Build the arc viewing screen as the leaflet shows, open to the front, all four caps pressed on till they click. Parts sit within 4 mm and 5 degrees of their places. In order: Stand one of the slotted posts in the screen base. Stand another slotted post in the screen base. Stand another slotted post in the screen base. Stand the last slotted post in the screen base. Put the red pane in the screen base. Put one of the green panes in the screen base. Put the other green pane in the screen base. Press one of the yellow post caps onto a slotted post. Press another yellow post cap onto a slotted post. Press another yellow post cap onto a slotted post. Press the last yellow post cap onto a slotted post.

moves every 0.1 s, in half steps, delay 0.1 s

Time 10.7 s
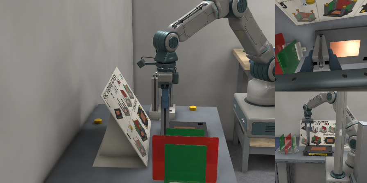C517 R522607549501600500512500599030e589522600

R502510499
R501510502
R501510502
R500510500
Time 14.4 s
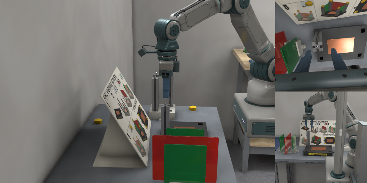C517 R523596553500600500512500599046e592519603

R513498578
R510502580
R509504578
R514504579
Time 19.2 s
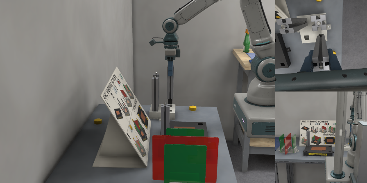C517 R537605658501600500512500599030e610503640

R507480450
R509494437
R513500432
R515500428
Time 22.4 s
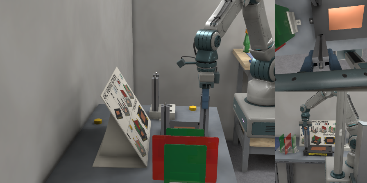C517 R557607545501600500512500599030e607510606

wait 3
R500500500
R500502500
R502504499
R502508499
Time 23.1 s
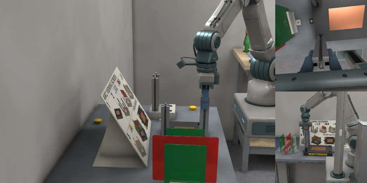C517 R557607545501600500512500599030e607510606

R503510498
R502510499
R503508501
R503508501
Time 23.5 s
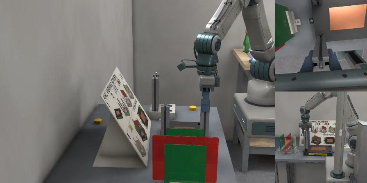C517 R557609545501600500512500599030e606510605

R503510501
R502510499
R500510500
R500510500
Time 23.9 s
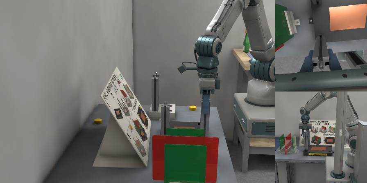C517 R557611545500600500512500599030e606511605

R501510502
R503510501
R503510501
R503510501
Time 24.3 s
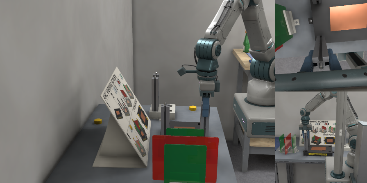C517 R557614545500600500512500599030e605511604

R503508501
R503510501
R503510501
R503510501
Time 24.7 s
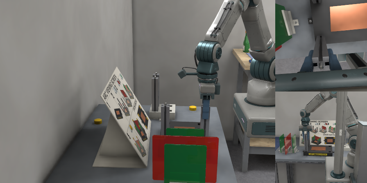C517 R557616545500600500512500599030e605512603

R503508501
R500498500500500500500
hold
hold
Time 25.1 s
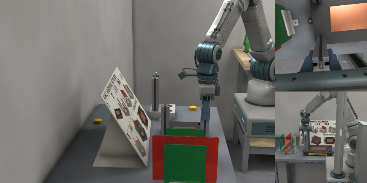C517 R557617545500600500512500599030e604512603

R501500502499500498500
hold
hold
R502500499502500499516
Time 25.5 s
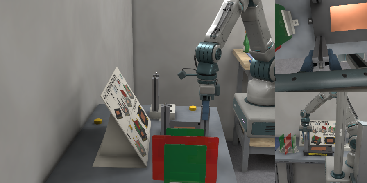C517 R557617545500600500512501599030e604512603

R502500499501500497500
hold
hold
hold
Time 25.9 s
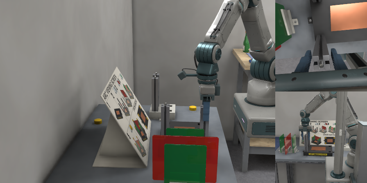C517 R558617545501600500512500599046e604512603

hold
hold
R501482502
R500460500
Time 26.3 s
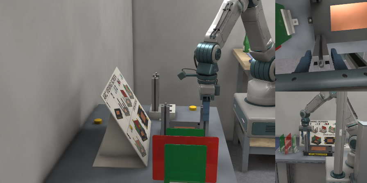C517 R558617545501600500512500599046e604512603

R500438500
R497428502
R492428510
R488438525
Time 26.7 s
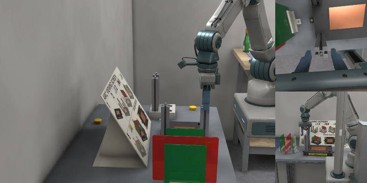C517 R557605545501600500512500599046e607509607

R481462548
R475484567
R471494579
R470498585
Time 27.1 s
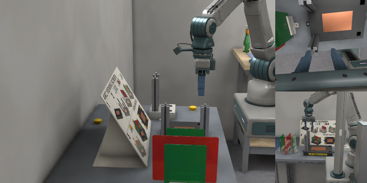C517 R553596554501600500512500599046e611506613

R469500583
R466502580
R465502578
R469502580
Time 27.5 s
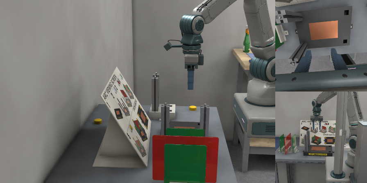C517 R546596572501600499512500599046e612504620

R469500580
R467500581
R468498579
R468496579
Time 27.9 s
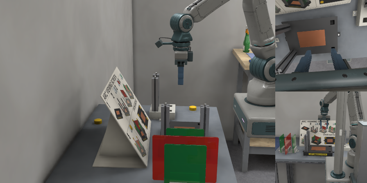C517 R539596590501600499512500599046e612503625

R468494579
R468496579
R471498579
R471500579
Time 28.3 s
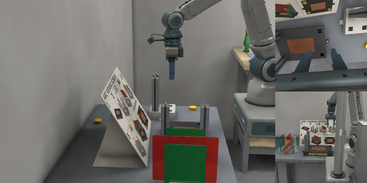C517 R532595607501600500512500599046e611503629

R470500582
R471498584
R473498583
R474500580
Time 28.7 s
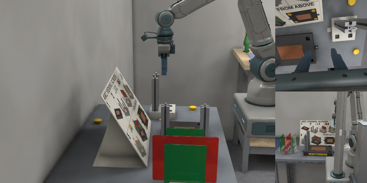C517 R526595624501600500512500599046e607504632

R471506576
R471512569
R480534549
R487556528
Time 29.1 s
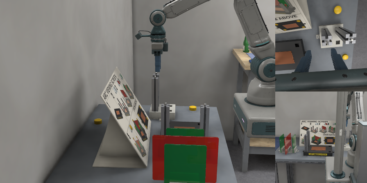C517 R520596641501600500512500599046e602507637

R492574510
R495580503
R498566501
R498542501
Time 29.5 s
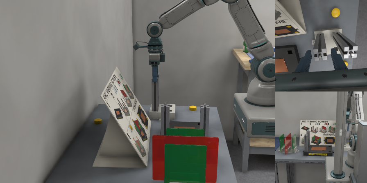C517 R518611645501600500512500599046e595510638

R500520500
hold
hold
hold
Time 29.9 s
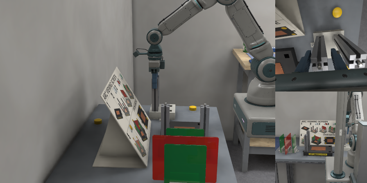C517 R518617645501600500512500599046e592512638

R501500497500500500494
R499500496500500500460
R501498497500500500460
hold
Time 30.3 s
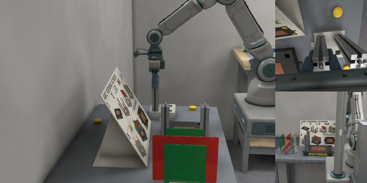C517 R518617644501600500512500599029e592512638

R500498500
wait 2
R500486500
R500470500
R498452501
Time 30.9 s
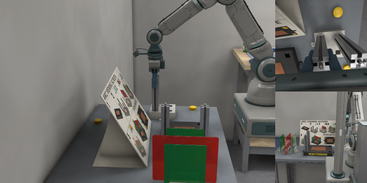C517 R517616644501600500512500599030e593512638

R500440500
R501442494
R506452484
R513470465
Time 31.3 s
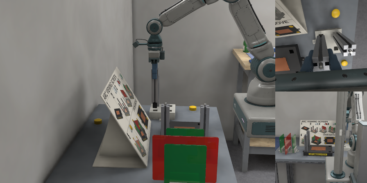C517 R517604644501600500512500599030e597509637

R517486450
R518498440
R517502439
R517502439
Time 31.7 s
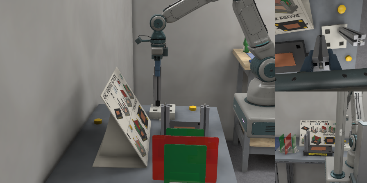C517 R521601634501600500512500599030e601507635

R516500437
R515500435
R516500434
R520498436
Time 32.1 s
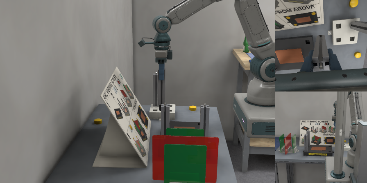C517 R524601620501600500512500599030e603506631

R520498439
R518506447
R515516457
R510522475
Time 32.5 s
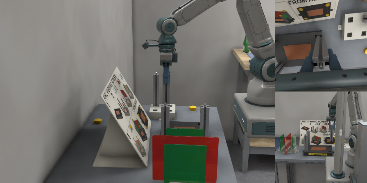C517 R528602607501600500512500599030e605506627

R504522492
R500512500
hold
R500498500
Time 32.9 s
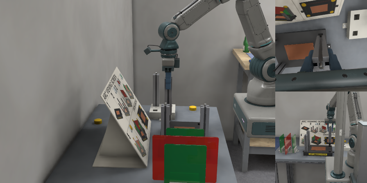C517 R529606604501600500512500599030e604506626

hold
R500500500
R500502500
R498506501
R498508501
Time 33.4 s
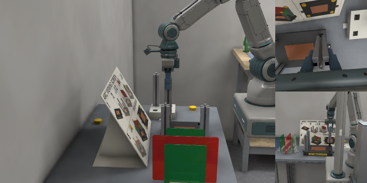C517 R529606604501600500512500599030e604506626

R498508501
R498508501
R498510501
R500510500
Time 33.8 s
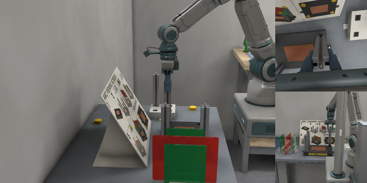C517 R529609604501600500512500599030e602507626

R500510500
R500510500
R500510500
R500510500
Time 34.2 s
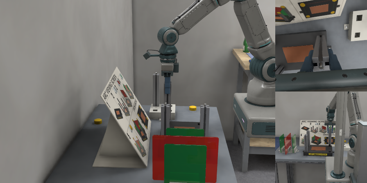C517 R529611604501600500512500599030e601508625

R500510500
R500510500
R500510500
R500510500
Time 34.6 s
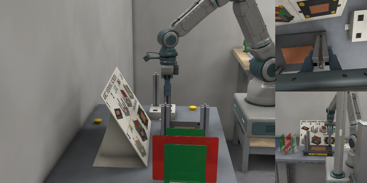C517 R529614604501600500512500599030e600508625

R500510500
R500510500
R498508501
R501508502
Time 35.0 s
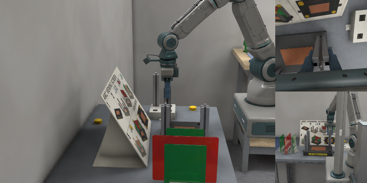C517 R529616604501600500512500599030e599509625

R501510502
R500508500
R500500500
hold
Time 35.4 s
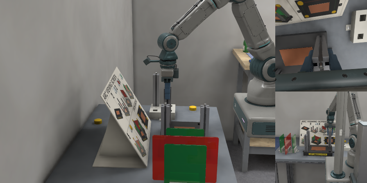C517 R529617604501600500512500599030e598509625

hold
hold
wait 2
R500500500500500500516
hold
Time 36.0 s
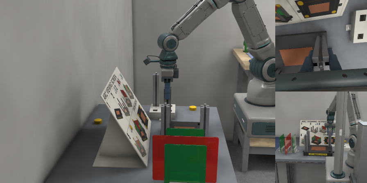C517 R529617604501600500512500599030e599509625

hold
hold
R501484502
R501466502
